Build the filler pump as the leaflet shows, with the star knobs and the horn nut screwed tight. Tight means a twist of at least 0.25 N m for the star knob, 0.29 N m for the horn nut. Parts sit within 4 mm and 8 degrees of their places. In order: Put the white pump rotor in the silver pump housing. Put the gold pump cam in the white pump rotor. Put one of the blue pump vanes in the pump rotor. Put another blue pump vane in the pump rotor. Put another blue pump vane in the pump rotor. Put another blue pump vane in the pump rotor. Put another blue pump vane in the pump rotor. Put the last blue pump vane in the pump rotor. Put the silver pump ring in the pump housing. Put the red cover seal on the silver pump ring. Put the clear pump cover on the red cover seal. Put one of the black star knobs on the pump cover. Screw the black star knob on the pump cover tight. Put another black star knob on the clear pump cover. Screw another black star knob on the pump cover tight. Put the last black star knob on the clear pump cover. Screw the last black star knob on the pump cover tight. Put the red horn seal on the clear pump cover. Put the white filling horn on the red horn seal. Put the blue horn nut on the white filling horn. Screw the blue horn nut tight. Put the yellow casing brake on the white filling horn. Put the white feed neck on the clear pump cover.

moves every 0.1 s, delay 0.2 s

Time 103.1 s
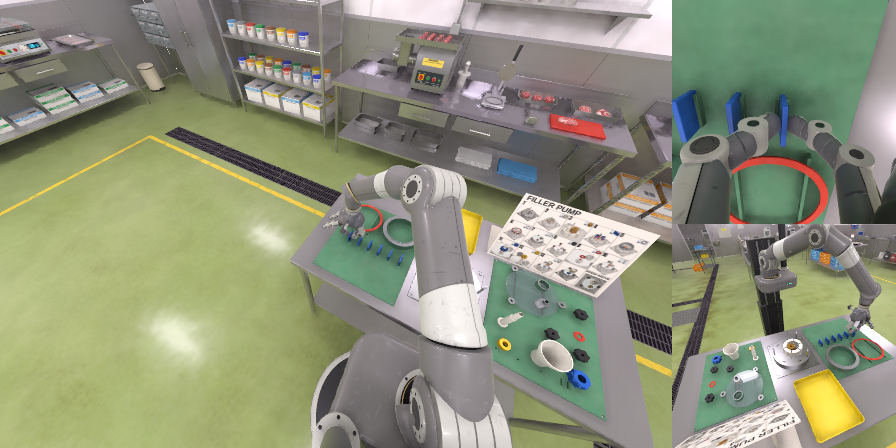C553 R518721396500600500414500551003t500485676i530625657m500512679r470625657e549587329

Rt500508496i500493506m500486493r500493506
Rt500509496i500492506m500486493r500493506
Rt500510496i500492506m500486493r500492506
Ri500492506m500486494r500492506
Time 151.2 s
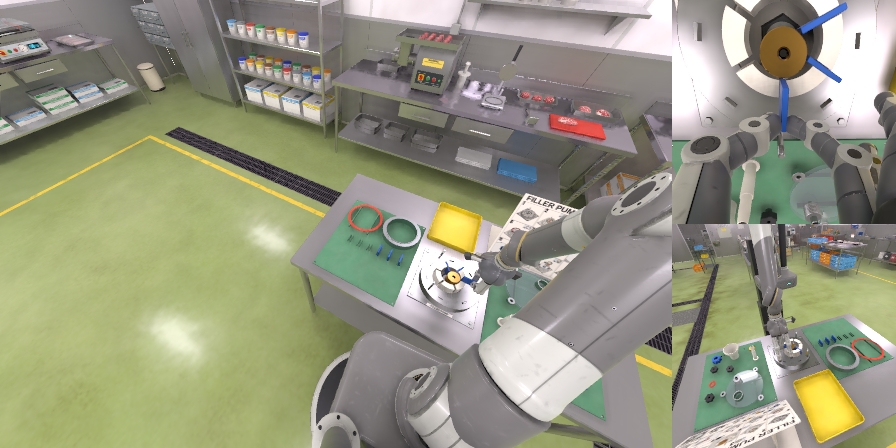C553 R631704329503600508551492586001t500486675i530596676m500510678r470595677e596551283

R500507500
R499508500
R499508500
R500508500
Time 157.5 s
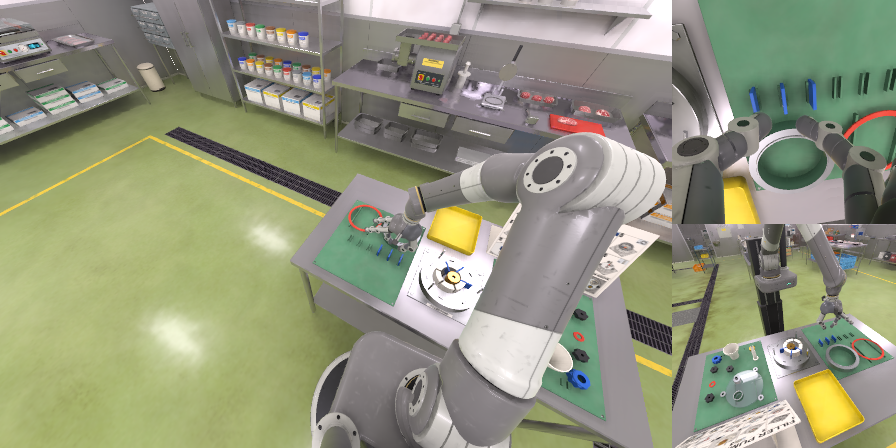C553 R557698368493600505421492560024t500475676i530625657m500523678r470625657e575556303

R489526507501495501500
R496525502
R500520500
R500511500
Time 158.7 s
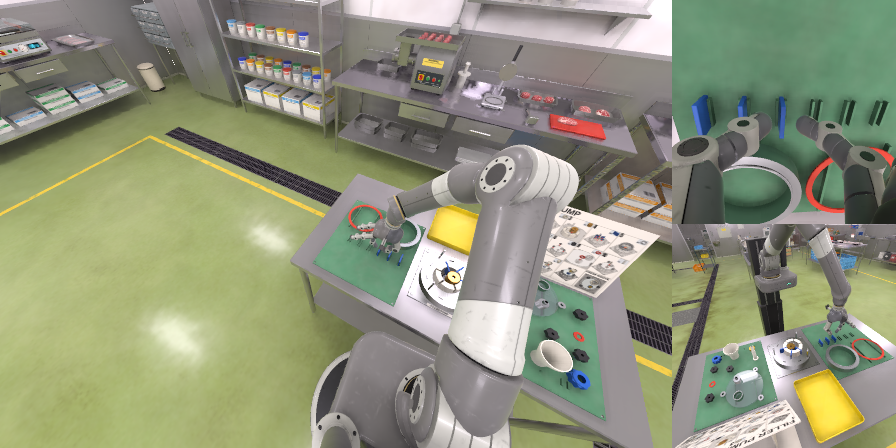C553 R549714373492600504414491551024t500475676i530625657m500523678r470625657e574567313

R499511500
R499511500
R499510499
R499507500
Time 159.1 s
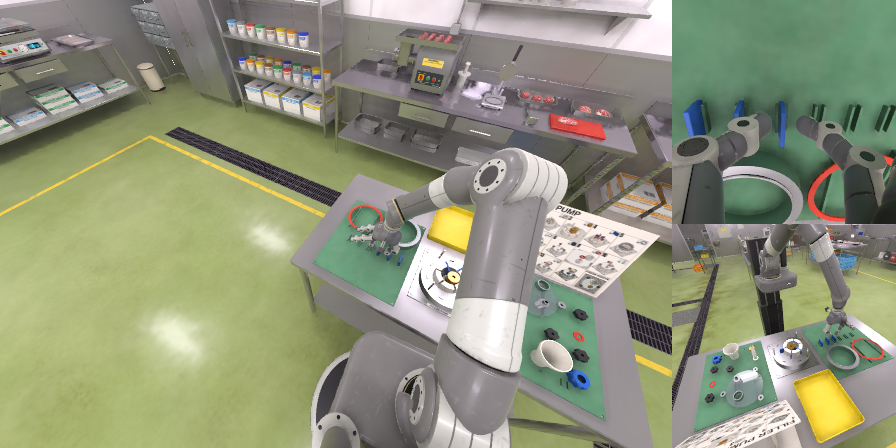C553 R549718373492600504414491551024t500475676i530625657m500523678r470625657e573570316

R500505500
hold
hold
hold
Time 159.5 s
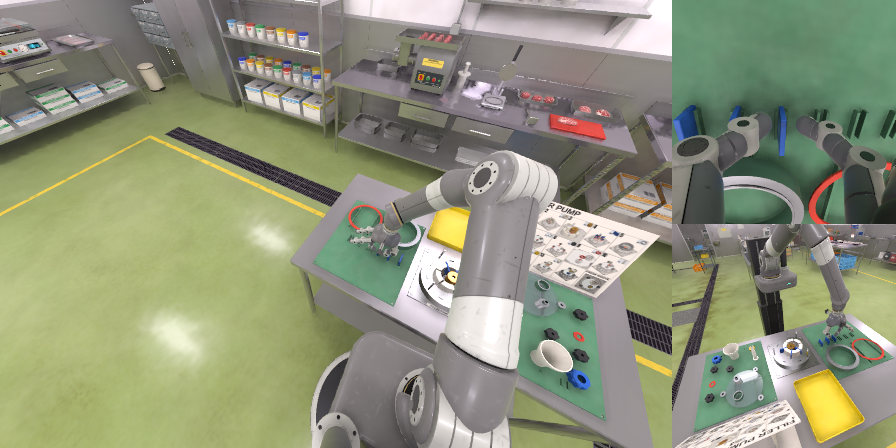C553 R549722373492600504414491551024t500475676i530625657m500523678r470625657e573571317

Rt500505500m500494500
hold
Rt500505500m500494500
Rt500505500m500494500
Rt500505500m500494500
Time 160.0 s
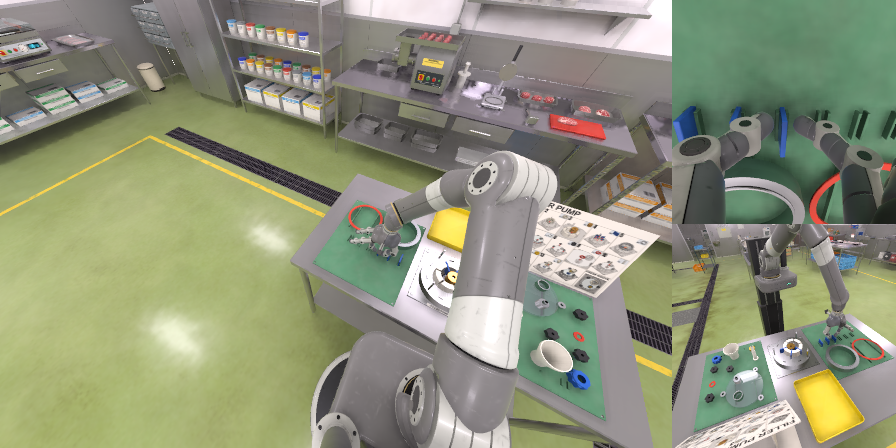C553 R549722373492600504414491551015t500479676i530625657m500518678r470625657e573571317

Rt500505500m500494500
Rt500505500m500494499
Rt500505500m500494499
Rt500502499i500499501m500495498r500499501
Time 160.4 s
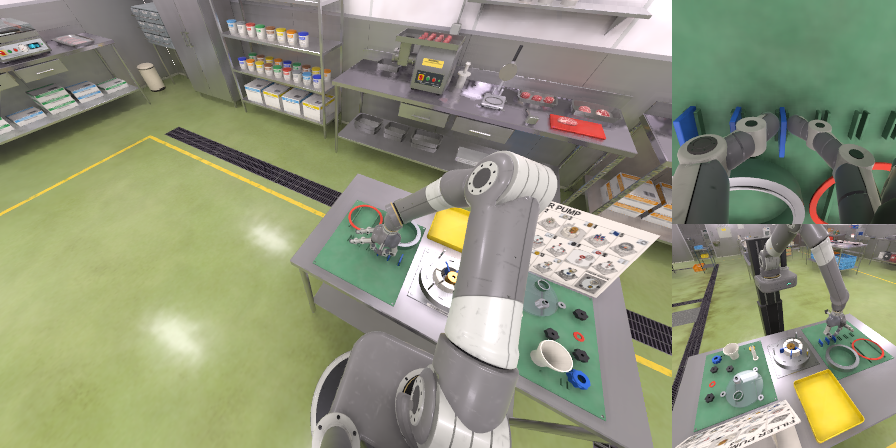C553 R549721373492600504414491551004t500484676i530625657m500512679r470625657e573571317

Rt500505497i500495504m500490495r500495504
Rt500508495i500493506m500484492r500493506
Rt500509496i500493506m500485493r500492506
Ri500492506r500492506
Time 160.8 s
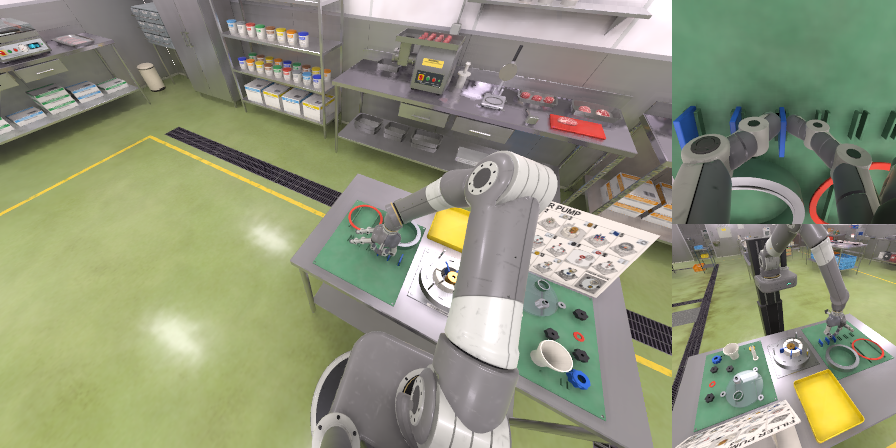C553 R549721373492600504414491551001t500485676i530622660m500510678r470622659e573571317

R500499500i500492506r500492506
R500496500i500492506r500492505
R500493501i500492505r500492505
R500491501i500493505r500492505
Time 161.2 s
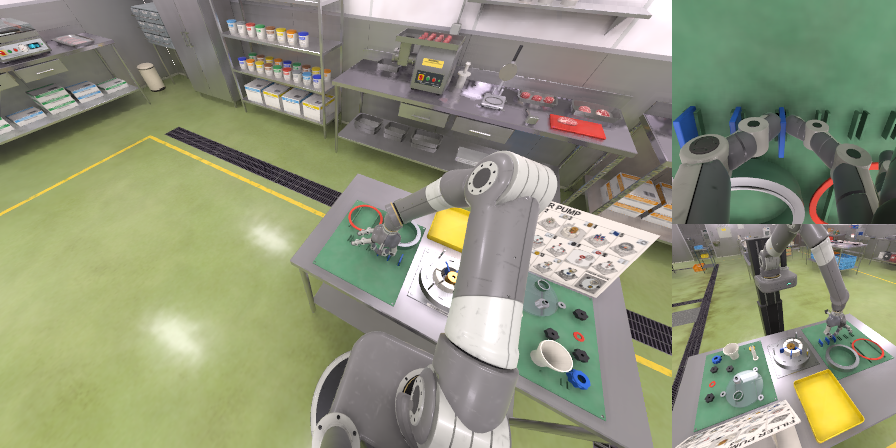C553 R549721373492600504414491551001t500486675i530612667m500510678r470612667e573571317

R500489500i500495503r500492505
R500488499i500496502r500492505
R500490499i500500499r500494503
R500492500i500498501
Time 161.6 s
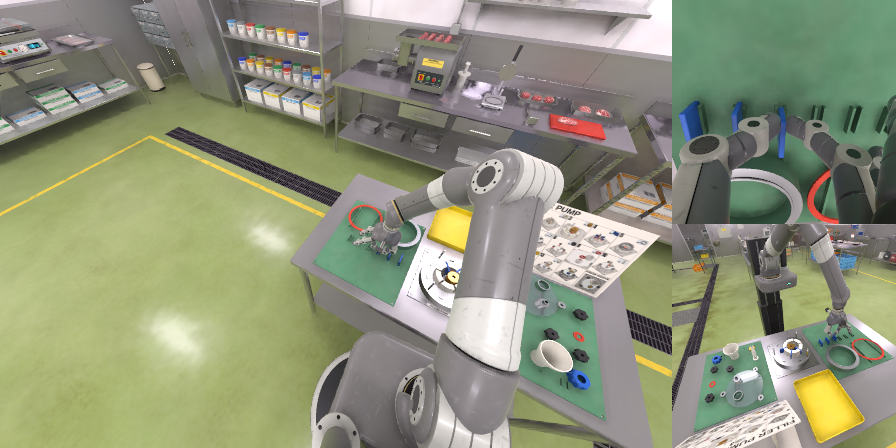C553 R549717373492600505414491551001t500486675i530604672m500510678r470602673e573568314

R500495501i500496502
Ri500494503r500497501
hold
hold
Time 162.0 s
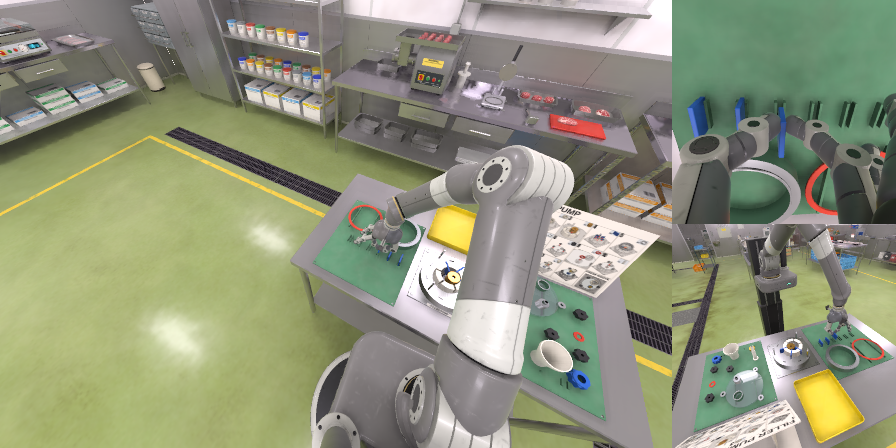C553 R549714373492600504414491551001t500486675i530602673m500510678r470597675e573567314

R500491500i500497501
R499483500
R499480500
R500481499
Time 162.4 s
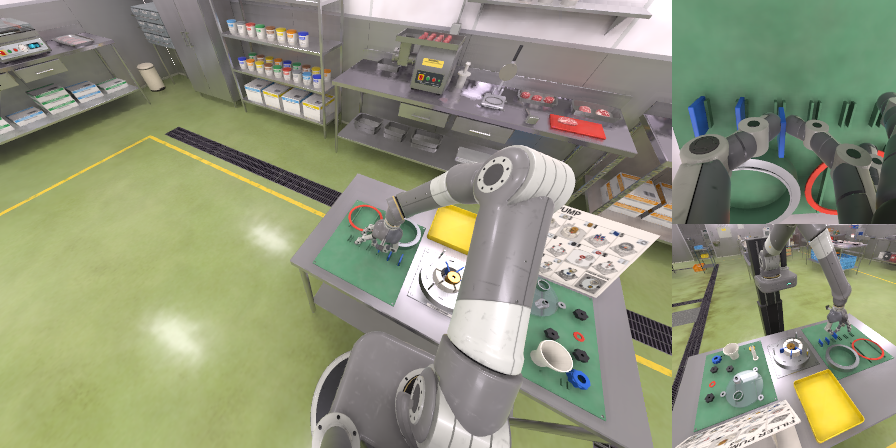C553 R548712373492600505414491551001t500486675i530596676m500510678r470595676e573564312

R504478497499499500500
R510475493499498500500
R518479486500496500500
R523485482500494500500
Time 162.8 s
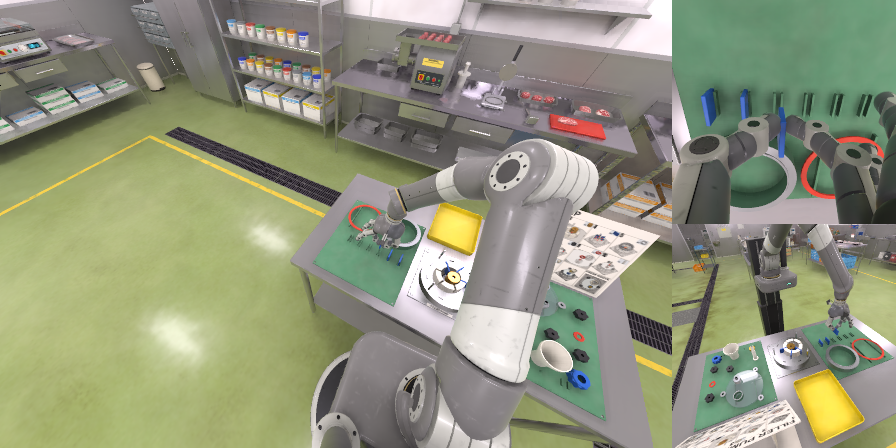C553 R550702372492600504414491550001t500486675i530595676m500510678r470595676e575558306

R528489480500493500500
R530490479500493500500
R531490477499493500500
R530490477499493500500
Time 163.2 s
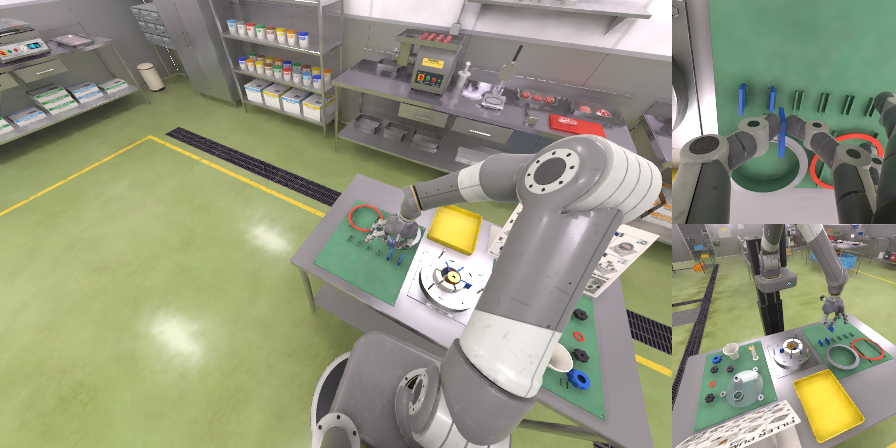C553 R560695364492600504409491542001t500486675i530595676m500510678r470595676e581552296

R530491478499493500500
R529491479499493500500
R529490479500494500500
R528491478500494500500
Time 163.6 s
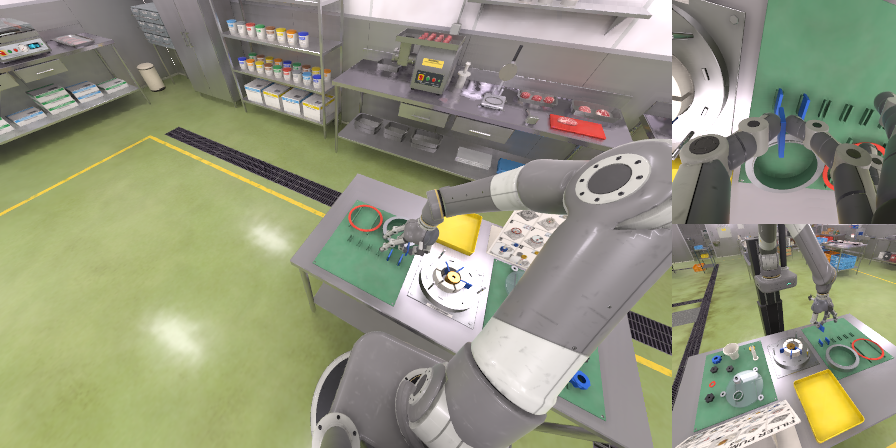C553 R574691354492600503405491531001t500486675i530595676m500510678r470595676e587548286

R530495476499493499500
R531500475499493499500
R531502476500494500500
R530502477500495500500
